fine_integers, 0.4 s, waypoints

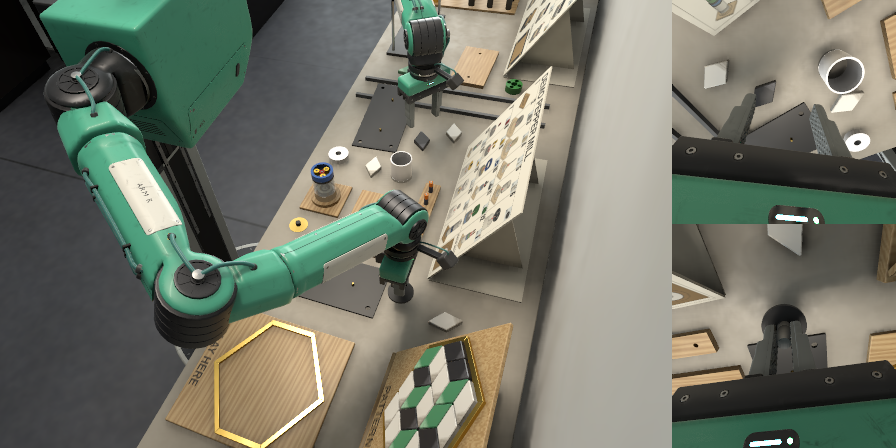R 580 -178 66, 0 0 -100, -1 -100 0, 15. L 501 249 131, 0 0 -100, -64 -76 0, 59. Base. Camera 759 -744 975, -30 57 -77, 93 37 -10
57962,-17840,6602,-31402,99,-7,1485,50116,24895,13067,-29498,10767,-48,5948,0,0,0

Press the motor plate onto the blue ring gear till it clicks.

51324,-12090,11128,-31417,87,-4,0,50091,24921,13078,-29493,10764,-66,5948,6,-8,-1
